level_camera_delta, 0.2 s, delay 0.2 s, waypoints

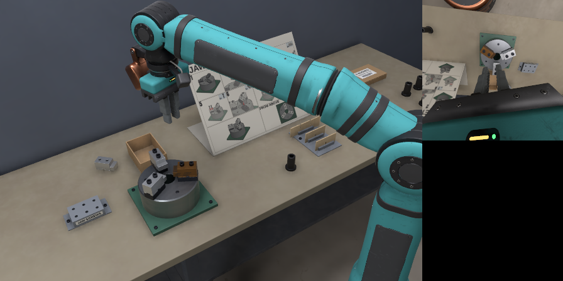R -135 545 796, 0 100 0, -67 0 -74, 16. Camera 858, -5 62 78, 100 7 0

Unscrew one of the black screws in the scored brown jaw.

R514547510501590501500
